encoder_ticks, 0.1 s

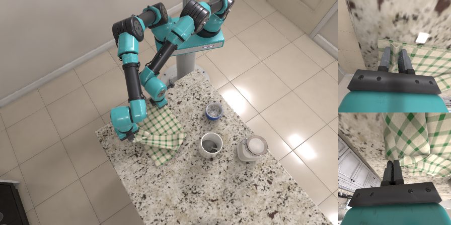R joints 7 45 63 -24 60 -23, 774 -455 97, 19 -5 -98, -39 91 -12, 3. L joints -46 67 66 -15 63 -12, 593 -283 16, 0 0 -100, 92 39 0, 22. Camera 1076 -259 1072, -37 2 -93, 18 98 -6
2131,2558,2765,1769,2728,1791,3,1522,2813,2797,1873,2763,1914,22

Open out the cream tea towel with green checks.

2131,2558,2764,1769,2728,1792,4,1522,2814,2799,1872,2760,1915,18
